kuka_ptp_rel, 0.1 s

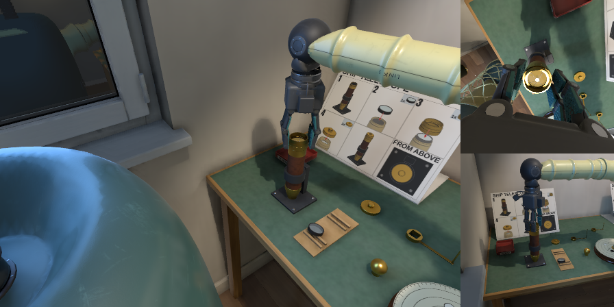R joints 103 23 92 107 104 94 -132, 628 80 994, -1 0 -100, 60 -80 0, 51. Torso joints 531. Base. Camera 97 -186 1362, 59 56 -58, 66 -75 -5

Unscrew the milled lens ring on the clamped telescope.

GRIP(62.8)
